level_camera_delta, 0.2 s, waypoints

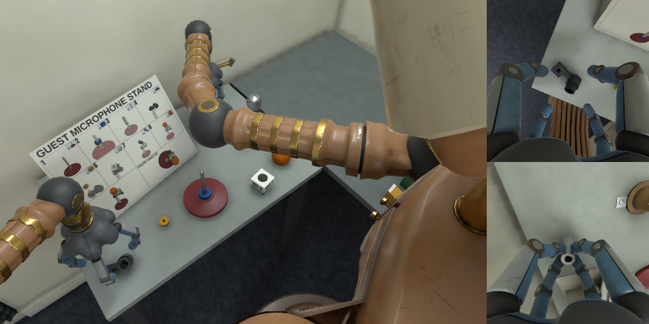R -134 892 933, 0 100 0, -27 0 -96, 20, tips 0 -20 178, 21 1 179, 0 20 179, -19 0 179. L -351 866 351, 0 100 0, -37 0 93, 107, tips 0 63 178, 63 0 178, 0 -63 178, -63 0 178. Camera 973, 0 80 60, 100 0 0

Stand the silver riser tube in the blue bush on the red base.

R501487494500500500485t500514492i477500486m500478487r523500487 L500500500500500500501t500500500i500500500m500500500r500500500
